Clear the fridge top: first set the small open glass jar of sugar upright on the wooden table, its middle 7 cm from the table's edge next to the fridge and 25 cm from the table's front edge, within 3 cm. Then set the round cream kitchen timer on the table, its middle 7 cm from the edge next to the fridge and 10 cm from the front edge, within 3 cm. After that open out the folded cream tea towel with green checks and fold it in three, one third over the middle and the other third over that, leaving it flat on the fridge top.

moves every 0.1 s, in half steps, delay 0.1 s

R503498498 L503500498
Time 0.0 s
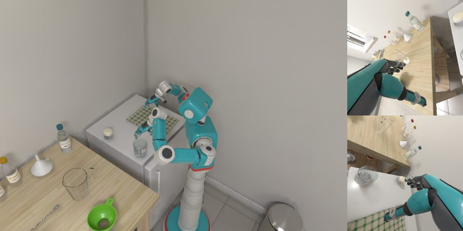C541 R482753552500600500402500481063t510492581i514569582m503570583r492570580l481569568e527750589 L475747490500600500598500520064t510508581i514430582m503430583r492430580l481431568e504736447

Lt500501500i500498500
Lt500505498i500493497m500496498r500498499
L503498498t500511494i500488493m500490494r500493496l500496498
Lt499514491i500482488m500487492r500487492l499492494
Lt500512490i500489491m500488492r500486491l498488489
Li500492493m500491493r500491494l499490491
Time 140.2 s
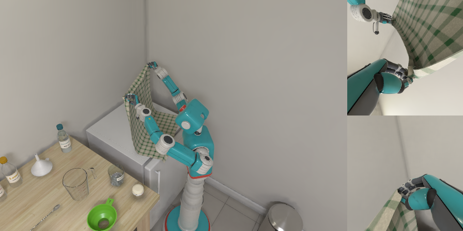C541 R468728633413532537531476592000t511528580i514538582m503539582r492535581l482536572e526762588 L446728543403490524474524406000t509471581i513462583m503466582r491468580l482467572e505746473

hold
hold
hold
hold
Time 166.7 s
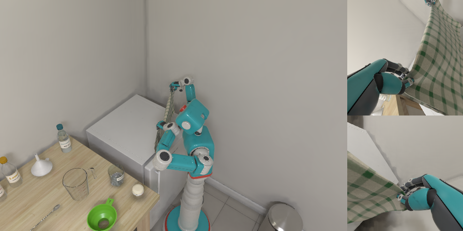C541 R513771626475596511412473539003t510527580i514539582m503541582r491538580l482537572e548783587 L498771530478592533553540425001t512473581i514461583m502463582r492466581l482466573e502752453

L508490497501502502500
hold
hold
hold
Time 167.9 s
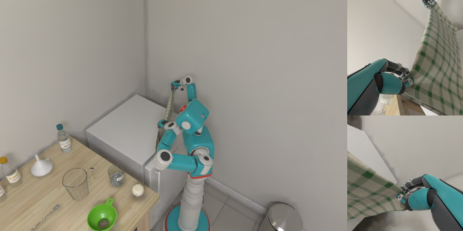C541 R513770626475596511412473539003t510527580i514539582m503541582r491538580l482537572e549782587 L498770530477592533552540425001t512473581i514461583m502463582r492466581l482466573e502751453

hold
hold
hold
hold
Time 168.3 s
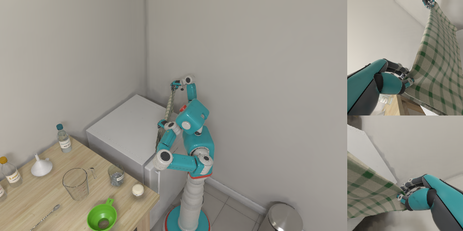C541 R513770626475596511412473539003t510527580i514539582m503541582r491538580l482537572e549782587 L498770530477592533552540425001t512473581i514461583m502463582r492466581l482466573e502751453

hold
hold
hold
hold
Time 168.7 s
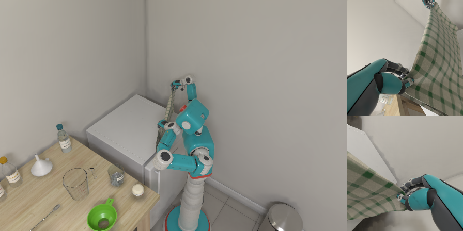C541 R513770626475596511412473539003t510527580i514539582m503541582r491538580l482537572e549782587 L498770530477592533552540425001t512473581i514461583m502463582r492466581l482466573e502751453

hold
hold
hold
hold
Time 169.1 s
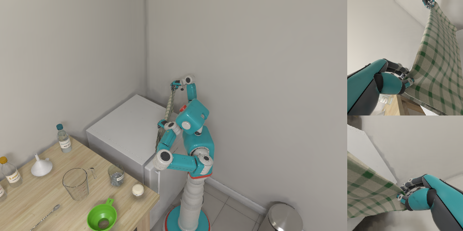C541 R513770626475596511412473539003t510527580i514539582m503541582r491538580l482537572e549782587 L498770530477592533552540425001t512473581i514461583m502463582r492466581l482466573e502751453

hold
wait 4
R503500498 L502500496
R502510499 L501510497
R498522501 L499524498
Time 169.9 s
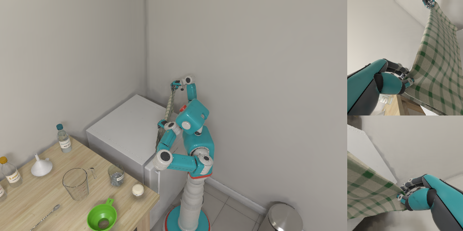C541 R513771626475596511412473539003t510527580i514539582m503541582r491538580l482537572e549783587 L498771530477591533552540425001t512473581i514461583m502463582r492466581l482466573e502752452

R493540500 L496542500
R488554500 L489556502
R479562501502502503500 L479564501503498501500
R471562502503504505500 L469562500504494502500
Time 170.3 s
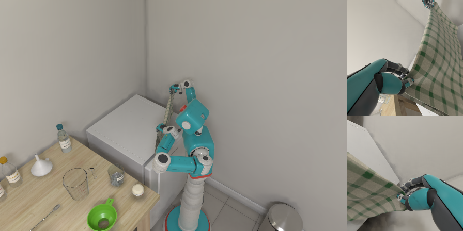C541 R510781627474596511412472539003t510527580i514539582m503541582r491538580l482537572e551790584 L495782531477591534552541425001t512473581i514461583m502463582r492466581l482466573e500760453

R460556504504504507500 L457558503505490504500
R449550506504504510500 L448552504506488506500
R443546507505504511500 L447550505506488506500e500540507
R443546507505506511500 L447552505506486506500
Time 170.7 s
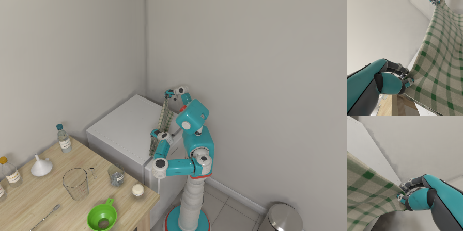C541 R499793629469594515415466541003t510527580i514539582m503541582r491538580l482537572e548796581 L484794533472589535557545431001t512473581i514461583m502463582r492466581l482466573e500770453

R445548506506506510500 L447552505506486506500
R447550505506506510500 L445550506507488507500
R448550504505508511500 L445550506508488509500
R448550504506508513500 L448550507508490509500
